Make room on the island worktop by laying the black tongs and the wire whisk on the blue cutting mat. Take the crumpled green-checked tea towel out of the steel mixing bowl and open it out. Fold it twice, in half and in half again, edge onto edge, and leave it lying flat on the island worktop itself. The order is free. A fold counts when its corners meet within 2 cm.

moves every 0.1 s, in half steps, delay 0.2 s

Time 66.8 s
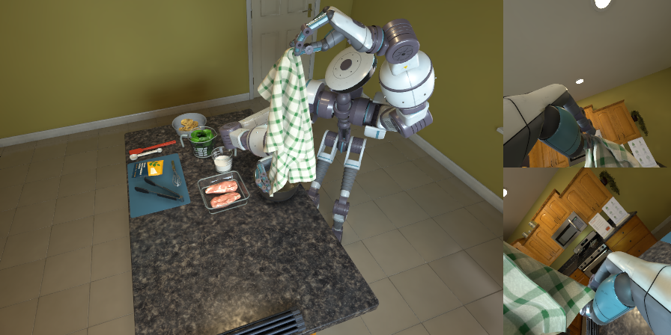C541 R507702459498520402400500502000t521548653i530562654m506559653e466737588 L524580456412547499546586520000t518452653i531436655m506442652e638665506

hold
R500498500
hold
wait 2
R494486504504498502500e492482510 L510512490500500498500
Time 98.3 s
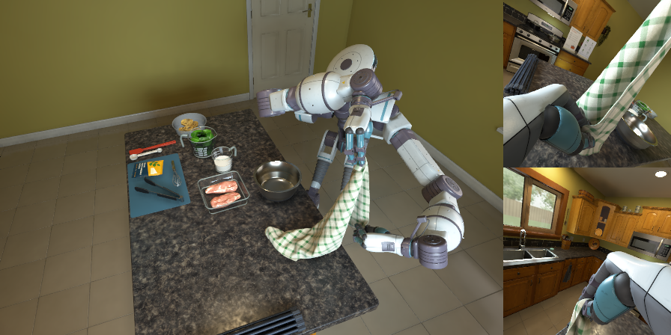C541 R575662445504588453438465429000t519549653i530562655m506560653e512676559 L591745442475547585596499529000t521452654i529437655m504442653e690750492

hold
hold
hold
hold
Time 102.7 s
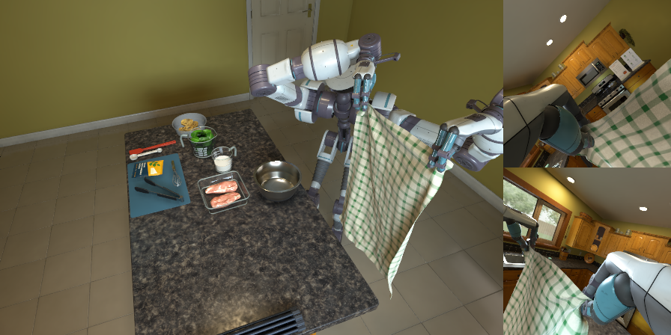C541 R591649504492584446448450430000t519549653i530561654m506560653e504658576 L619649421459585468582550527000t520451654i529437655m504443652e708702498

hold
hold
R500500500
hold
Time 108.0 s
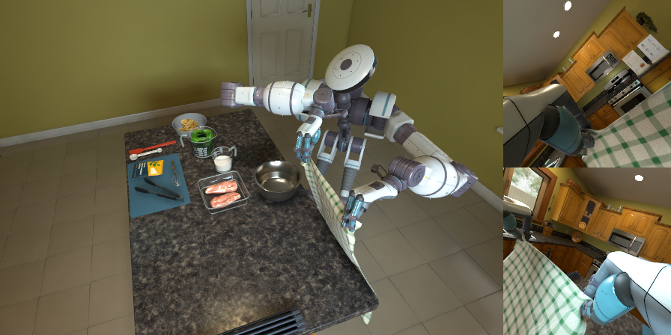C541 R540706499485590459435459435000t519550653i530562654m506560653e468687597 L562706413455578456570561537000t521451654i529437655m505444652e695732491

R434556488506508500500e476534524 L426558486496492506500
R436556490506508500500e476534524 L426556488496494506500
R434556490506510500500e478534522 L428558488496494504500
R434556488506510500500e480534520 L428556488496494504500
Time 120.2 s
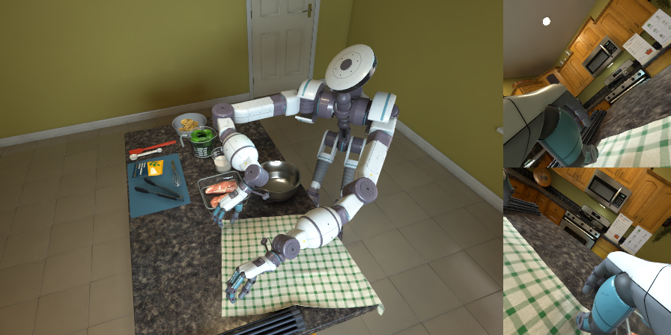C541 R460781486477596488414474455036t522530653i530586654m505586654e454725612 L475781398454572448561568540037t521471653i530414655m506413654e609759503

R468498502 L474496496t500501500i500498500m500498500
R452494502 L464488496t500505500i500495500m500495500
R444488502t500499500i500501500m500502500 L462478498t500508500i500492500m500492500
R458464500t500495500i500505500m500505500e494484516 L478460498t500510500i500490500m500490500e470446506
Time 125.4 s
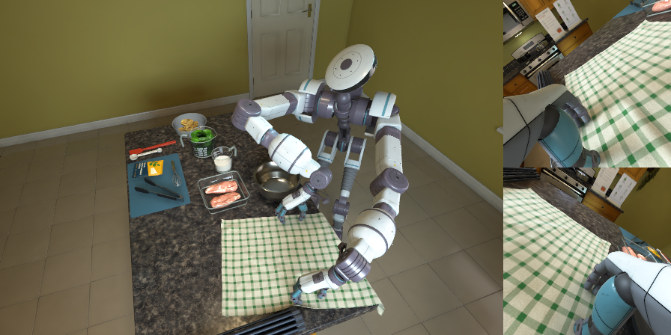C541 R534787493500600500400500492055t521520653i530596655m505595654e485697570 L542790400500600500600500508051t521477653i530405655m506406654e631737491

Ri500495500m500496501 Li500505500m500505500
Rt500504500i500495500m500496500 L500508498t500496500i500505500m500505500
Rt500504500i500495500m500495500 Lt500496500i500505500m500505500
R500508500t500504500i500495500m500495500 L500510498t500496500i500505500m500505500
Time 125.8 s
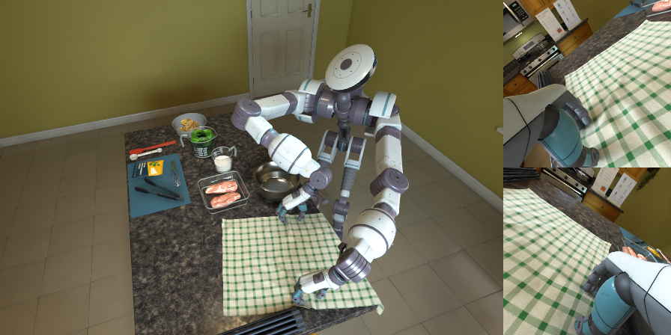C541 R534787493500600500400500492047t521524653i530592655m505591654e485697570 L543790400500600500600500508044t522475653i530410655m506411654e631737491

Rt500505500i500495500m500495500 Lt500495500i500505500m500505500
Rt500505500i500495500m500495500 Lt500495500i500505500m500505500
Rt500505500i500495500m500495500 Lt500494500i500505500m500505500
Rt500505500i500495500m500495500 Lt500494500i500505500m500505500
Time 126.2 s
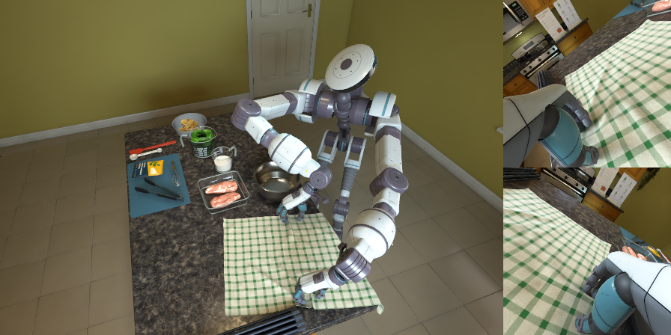C541 R534787493500600500400500492037t521528654i530586655m505584654e485697570 L543790400500600500600500508034t521472654i530416655m506418654e631737491

Rt500506500i500494500m500495500 Lt500493500i500506500m500505500
Rt500506500i500494500m500495500 Lt500493499i500506500m500505500
Rt500506500i500494500m500495500 Lt500492499i500506500m500505500
Rt500506499i500494499m500495500 Lt500493499i500506500m500505500
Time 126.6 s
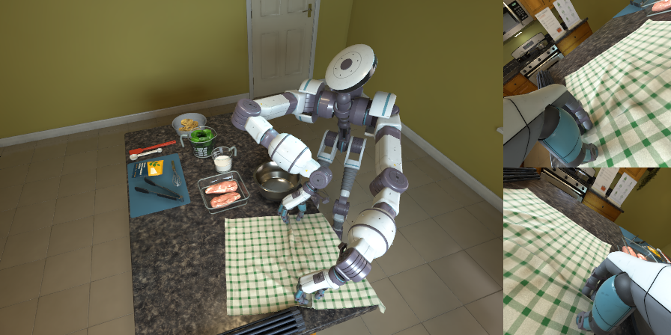C541 R535787493500600500400500492028t521532654i530581655m505579654e485697570 L543790400500600500600500508024t521467654i530422655m506424654e631737491

Rt500507499i500494499m500495500 Lt500495500i500506500m499505500
Rt500507499i500494500m500495500 Lt500496500i500506500m499505500
Rm500495500 L500512498t500496500i500506500m500505500
Rt500505500i500496500m500495500 Lt500495500i500506500m500505500
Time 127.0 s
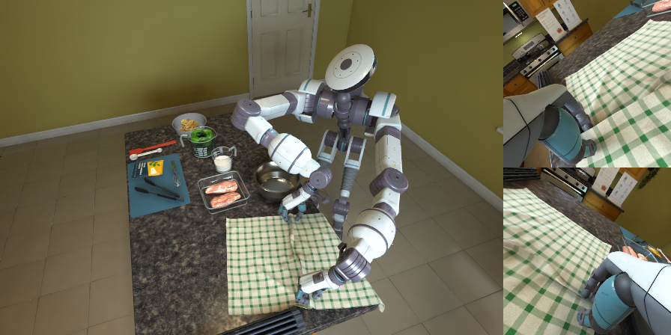C541 R535787493500600500400500492016t521537653i530574654m505572654e485697570 L542790400499600500600501508011t522460653i530429655m505430655e631737491

Rt500504500i500495500m500495500 Lt500495500i500506500m500505500
Rt500504500i500495500m500495500 L502510498t500494500i500506499m500505500
R500510498t500505500i500494500m500495500 Lt500494500i500506499m500505500
R500510498t500505500i500494500m500494500 L502512498t500496499i500504499m500502499
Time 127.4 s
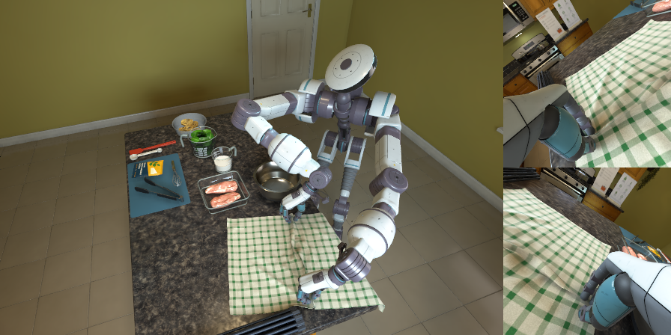C541 R534787493500600500400500492006t521542653i530569655m505566655e485697570 L542790400500600500600500508001t522457654i530435655m506436655e631737491

Rt500506500i500493500 Lt501481494i499514495m501507497
Rt500504499i500494499m501498499 Lt503467487i498523490m501511494
R500510500t502519494i499487495m501493497 Lt505459482i498528487m501514493
Rt504533487i499479490m501488494 L500512498
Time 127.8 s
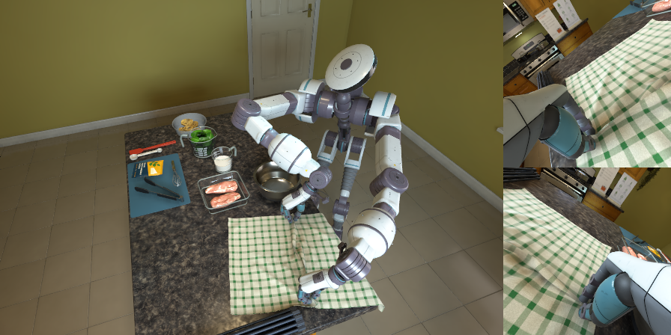C541 R534787493500600500400500492000t521544654i530564655m505563655e485697570 L542790400500600500600500508000t522456654i530436655m506437655e631737491

R500508498t505540482i498474487m501486493 L500512498
hold
Lt504460481
hold
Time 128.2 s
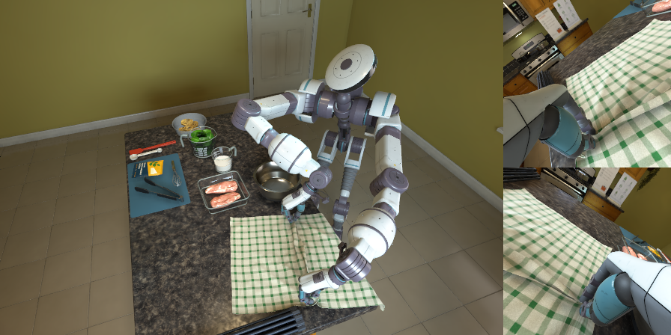C541 R535787493500600500400500492000t522547653i530564655m504558653e485697570 L543789400500600500600500508000t522454654i531437655m504443653e631737491

R500510498
L500512498
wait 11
R502492500 L504494498
R506474502 L510472500
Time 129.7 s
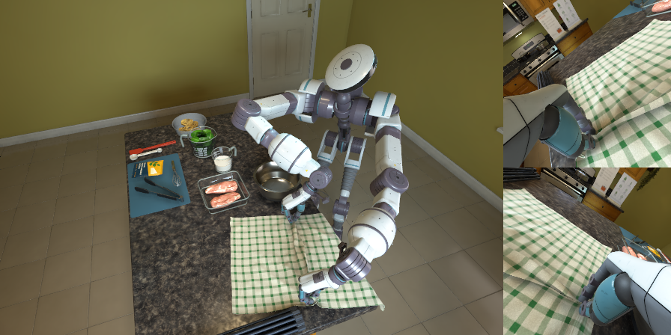C541 R535787493500600500400500492000t522547653i531563655m504558653e485697570 L543789400500600500600500508000t522454654i530437655m504443653e631737491

R512446502 L518442504
R516426506e510456508 L524418510
R522418512e514450508 L532408514
R526418514e522434510 L536412516
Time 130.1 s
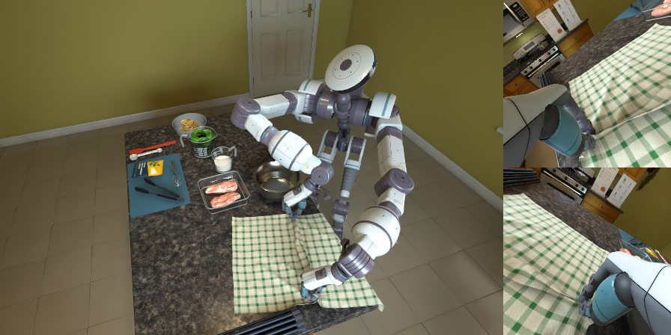C541 R537775494500600500400500492000t522547653i531564655m504558653e485692572 L546777401500600500600500508000t522454654i530437655m504443653e638734489

R532422514502498500500e530422512 L548420518502498500500
R538420514502496500500e530428512 L558420520502496500500
R550420520500494500500e526448508 L572422526502494500500
R556418524500492500500e524454508 L576422530500494500500
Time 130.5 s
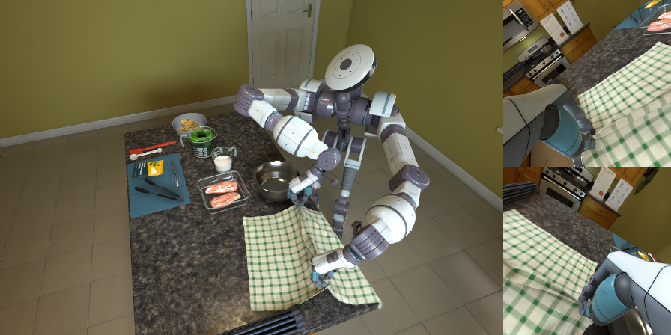C541 R543761497500600500400500491000t522547653i531564655m504558653e490677574 L555762405500600499600500510000t522454654i530437655m504443653e653729487

R558420528502492500500e528454506 L580424530500492500500
R560422526502494500500e530456504 L582426530502492500500
R562424526502494500500e532456504 L582428530504494500500
R564426526502492500500e534456504 L582428530504494500500
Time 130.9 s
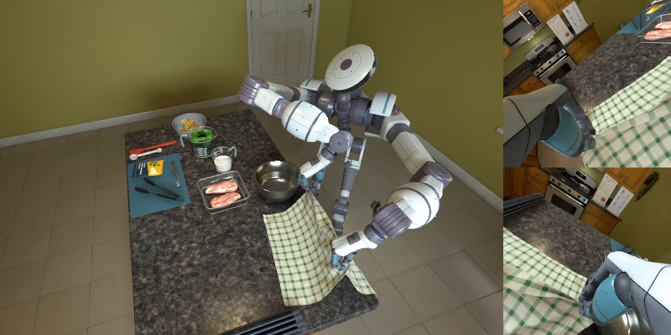C541 R557742503500600500401500485000t522547653i531564655m504558653e496668576 L574744412500600499599500516000t522454654i530437655m504443653e673725487

R562426526502492500500e534458506 L582426530502492500500
R560424526500492500500e534460506 L582426530502492500500e574470516
R560426528500492500500e534460508 L582426530502494500500
R560426526502492500500e538458508 L580424530502494500500
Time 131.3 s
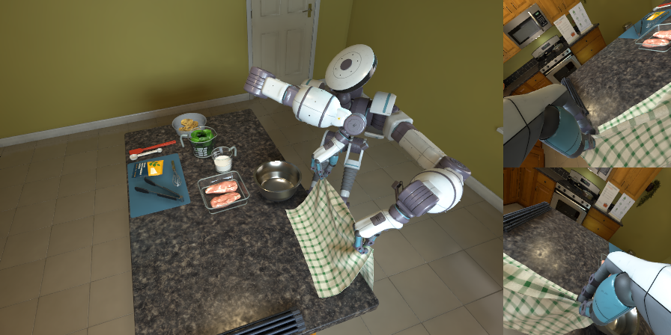C541 R570726509499600500402499479000t522547653i531564655m504558653e503659577 L591728418500600499598500521000t522454654i530437655m504443653e689720490

R558430524502494500500e538462506 L576432528502494500500
R552436522502494500500e534466506 L570438526502494500500
R540452516e526474506 L554452518502494500500
R526468512500496498500 L534468512
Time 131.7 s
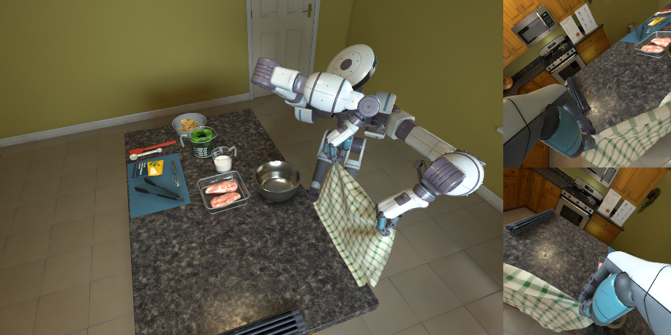C541 R581713513499600500403499475000t522547653i531564655m504558653e511650579 L604716423500600500597500525000t522454654i530437655m504443653e702714494

R512484504 L514486506
L504494500500500498500
R498500498 L500500498
R500500500
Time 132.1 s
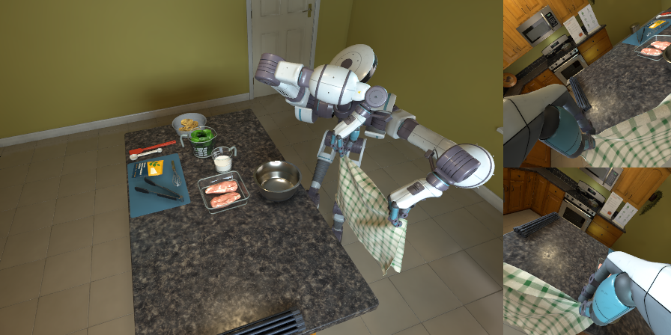C541 R584709515500600500404500473000t522547653i531564655m504558653e513648579 L609711425500600500596500526000t522454654i530437655m504443653e705713495

hold
hold
hold
hold
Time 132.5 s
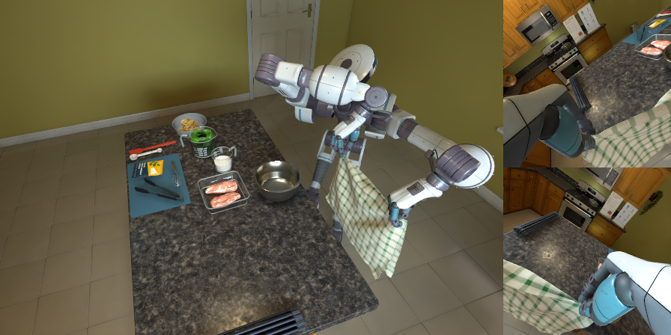C541 R584709515500600500404500473000t522547653i531564655m504558653e513648579 L609711425500600500597500526000t522454654i530437655m504443653e705713495

hold
hold
hold
hold
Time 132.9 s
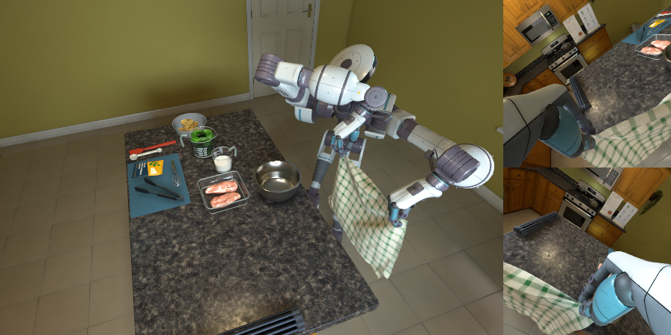C541 R584709515500600500404500473000t522547653i531564655m504558653e513648579 L609711425500600500597500526000t522454654i530437655m504443653e704713495

hold
hold
hold
hold
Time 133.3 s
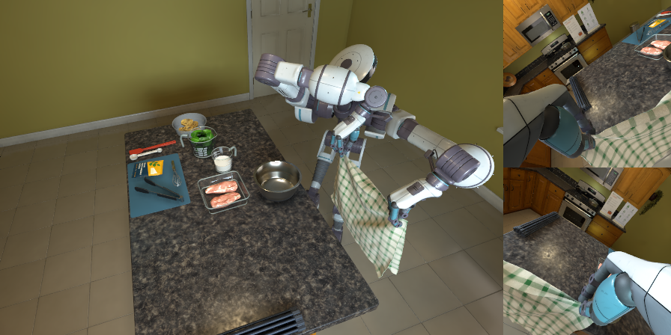C541 R584709515500600500404500473000t522547653i531564655m504558653e513648579 L609711425500600500597500526000t522454654i530437655m504443653e704713495

hold
hold
hold
hold
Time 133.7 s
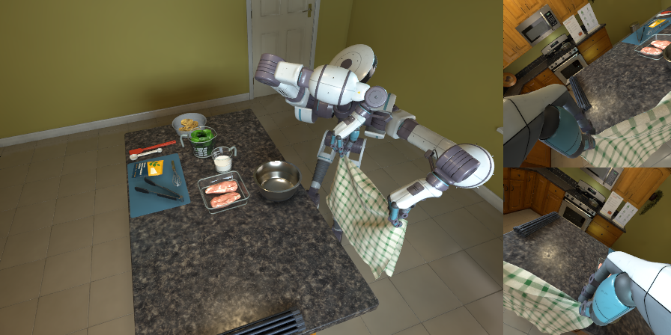C541 R584709515500600500404500473000t522547653i531564655m504558653e513648579 L609711425500600500597500526000t522454654i530437655m504443653e704713495

hold
hold
hold
hold
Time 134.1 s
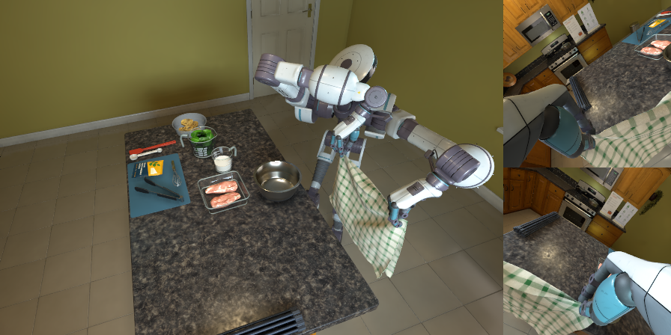C541 R584709515500600500404500473000t522547653i531564655m504558653e513648579 L609711425500600500597500526000t522454654i530437655m504443653e704713495

hold
hold
hold
hold
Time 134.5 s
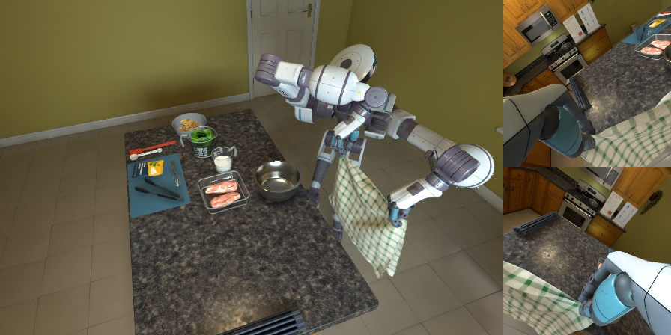C541 R584709515500600500404500473000t522547653i531564655m504558653e513648579 L609711425500600500597500526000t522454654i530437655m504443653e704713495

hold
hold
hold
hold
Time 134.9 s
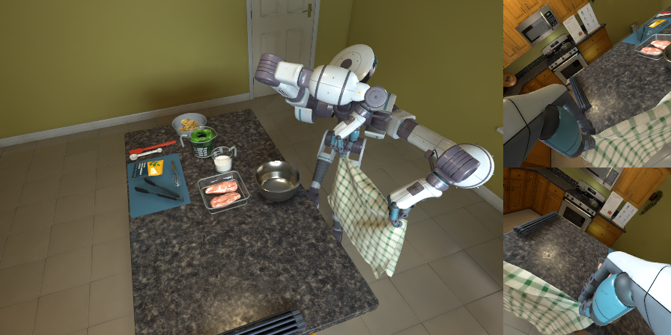C541 R584709515500600500404500473000t522547653i531564655m504558653e513648579 L609711425500600500597500526000t522454654i530437655m504443653e704713495

hold
hold
hold
R494518500 L496518500
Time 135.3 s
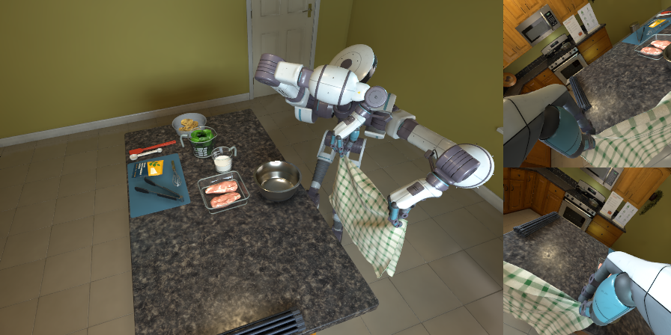C541 R584709515500600500404500473000t522547653i531564655m504558653e513648579 L609711425500600500597500526000t522454654i530437655m504443653e704713495

R488540500 L490538500
R480564500 L482566498
R470576498 L472580496
R448580492e460536498 L450580490
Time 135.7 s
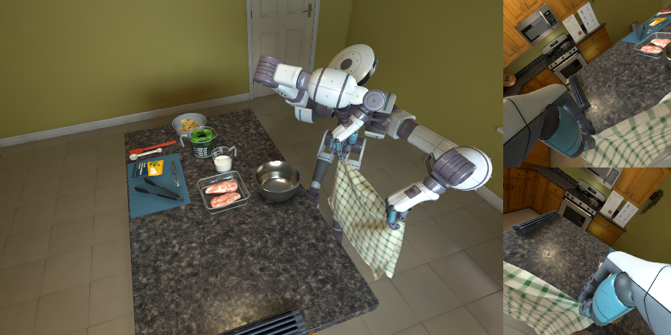C541 R582716515500600500404500473000t522547653i531564655m504558653e510651578 L607719425500600500596500526000t522454654i530437655m504443653e705717495

R426570484e448536510 L428568484
R408552480500500500500e438536520 L408552480e440510478
R400538476e434534528 L398536476e426502476
R396532474e434534532 L396528474e414500476
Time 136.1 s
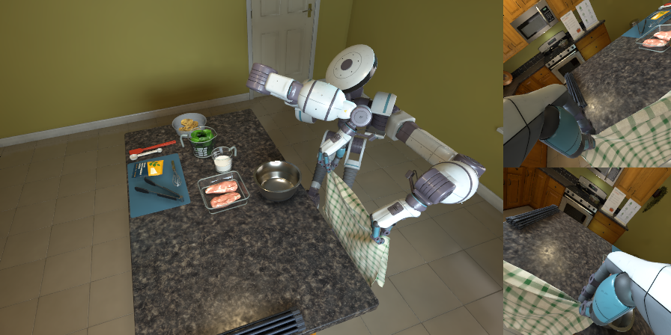C541 R568731512500600501404500473000t522547653i531564655m504558653e500659579 L594733422501600501597499526000t522454654i530437655m504443653e698722492

R398534474e438534534 L398532472e412504480
R402540474 L402538472498500502500e416508484
R408546474 L408548474498500504500e428516490
R414552476498498502500 L414554476496498510500
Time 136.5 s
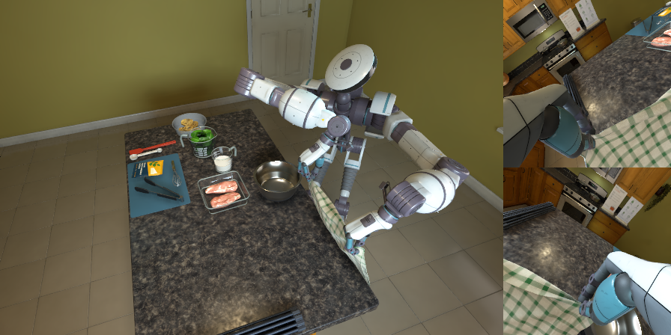C541 R547739506500600501404501473000t522547653i531564655m504558653e487667586 L573740416500600501597499526000t522454654i530437655m504443653e679722488

R420560478 L422560478494498514500
R424566478 L430564478494500514500
R428570478e466542514 L434570478494500514500
R430572480e472538512 L432574478494498516500
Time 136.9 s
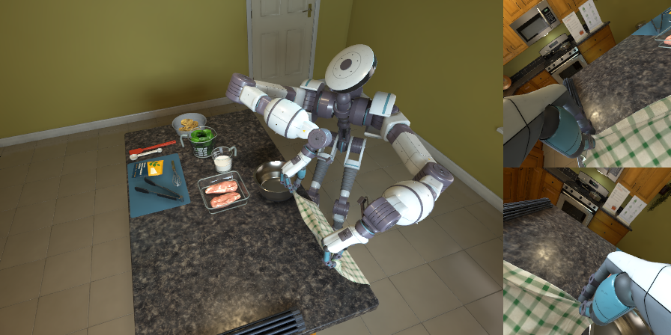C541 R530751502500600501404500472000t522547653i531564655m504558653e478676590 L556753412493600499596507526000t522454654i530437655m504443653e668729486

R432572480e472542510 L434574480494498516500
R434572480e474542508 L436574480496498514500
R432572480e476542508 L434572480496500514500
R434564480e478538510 L434566482494500514500
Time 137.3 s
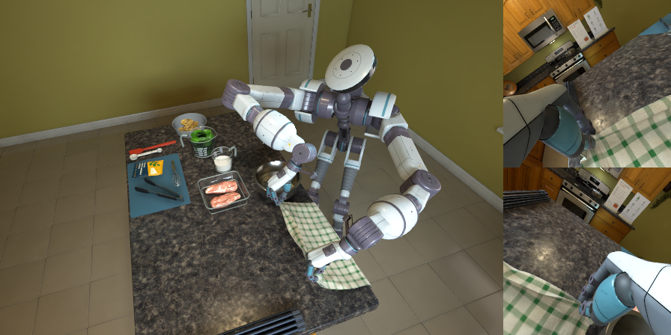C541 R515766497500600501404500472000t522547653i531564655m504558653e472685592 L541768407483598496595517527000t522454654i530436655m504443653e658739487

R436556482e480536510 L436558482494498512500
R440542482e484526510 L440542482496498508500
R442532484e488522508 L442532484498500504500m503509495
R442524484e486520512 L444524484
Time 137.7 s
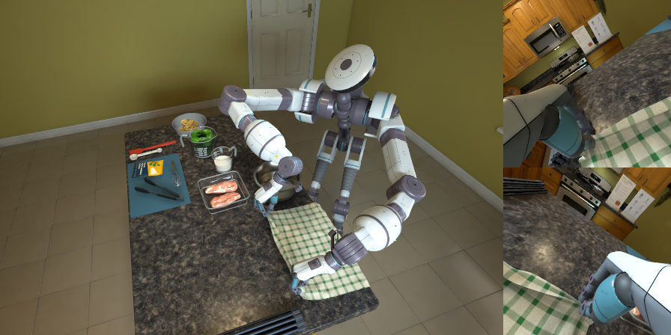C541 R501778493500600501404500472000t522547653i531564655m504558653e468692594 L528780403476597494593525527000t522454654i530436655m504443653e646745489

R444522484e488520510 L444522484
R450516486e490512510 L448514484
R462514488e494508506 L460514488
R478506494 L478506492
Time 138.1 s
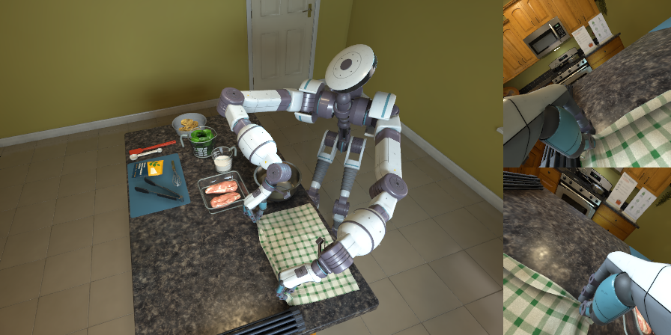C541 R490783490500600501404500472000t522547653i531564655m504558653e466696596 L516785400475597494593526527000t523454654i531436655m508441654e628743492

hold
hold
hold
hold
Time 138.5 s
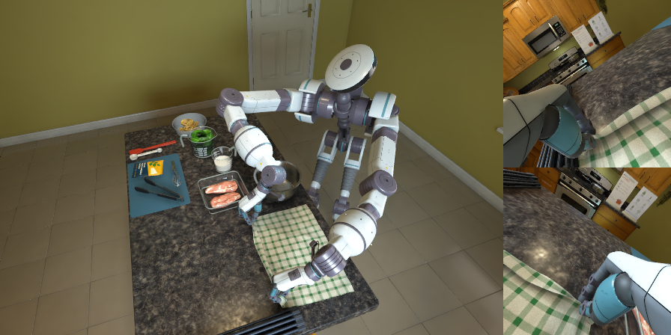C541 R487784490500600500404500472000t522547653i531564655m504558653e465696596 L513786399475597493593526527000t523454654i531436655m508441654e622742494

L498500500
hold
hold
R500500500t503530486i498480490m503495496 Lt503467486i498521491m499506496
Rt501509495i498499497m501509499 Lt500489494i499502497m498491499
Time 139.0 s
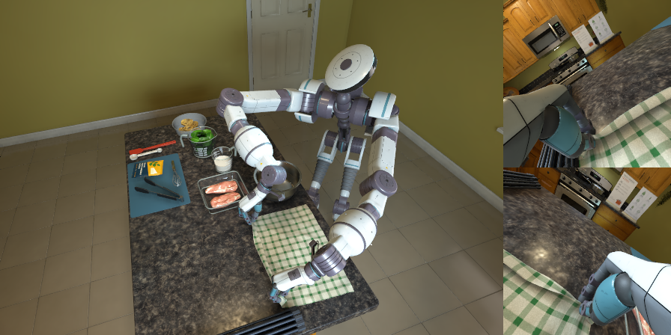C541 R487784489499600500404500472000t522547653i531564655m504558653e465696596 L513786399475597493593526527000t523454654i531436655m508441654e622742494

Rt500488499i500516500m499525502 L500500500t499510499i500484500m498479501
Rt501482501i502520500m500519501 Lt499517500i501479499m498474502
Rt501479502i502520500m501519501 Lt499520501i500479499m499481501
Rt500490501i501509500m501508500 Lt500510500i500490499
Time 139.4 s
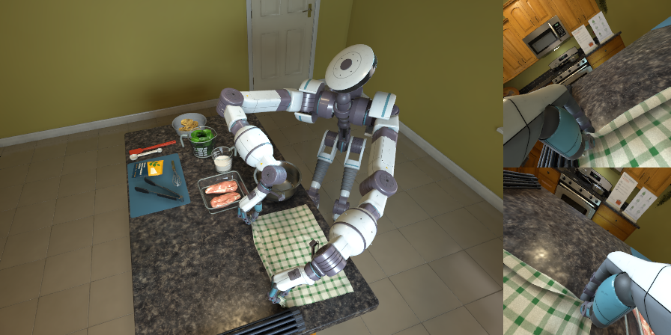C541 R487784489499600500404500472018t522540652i529577655m504578654e465696596 L513786399475597493593526527017t522461653i530423655m506422654e622742494

Ri500502500 Lt500502500i500498500m500498500
Rt500501500
R488500496 L488500496498500506500
R470498492 L472498492494500516500
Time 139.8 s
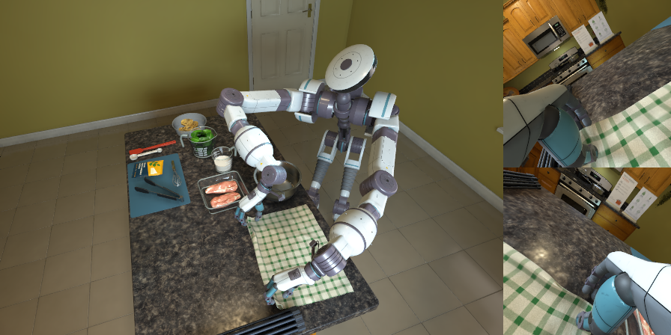C541 R487784489499600500404500472036t522530653i530586655m506586654e465696596 L513786399475597493593526527036t521470653i530414654m506414654e622742494

R452496486 L456496492492498524500
R442492480500498500500 L448492490492496528500
R452468476500492500500e496488514 L456468498496492518500
R470438476498486500500t500499500m500501500e500474514 L474434510498486502500t500501500i500499500m500499500
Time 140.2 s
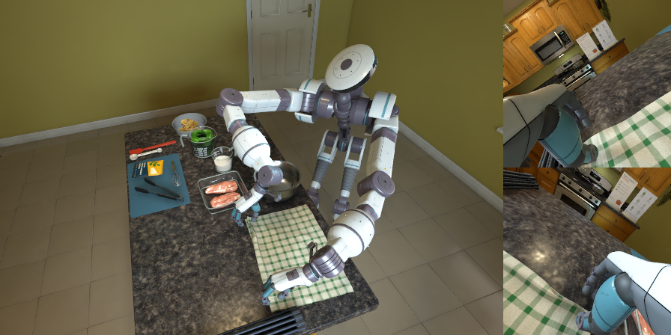C541 R480783487500600501404500472035t522530653i530586655m506586654e464697598 L506785398464593489589538526035t521470653i530414654m506414654e618745496

R496422476498482500500t500495500i500504500m500504500e502472512 L504412524502482492500t500505500i500496500m500496500
R520428478498482500500t500492500i500508500m500508500e506472506 L528422540504478490500t500508500i500492500m500492500
R528442478498480500500t500490500i500510500m500510500 L542438546506476492500t500510500i500490500m500490500
R524462474500476500500t500492500i500508500m500508500 L546462548510472492500t500508500i500492500m500492500
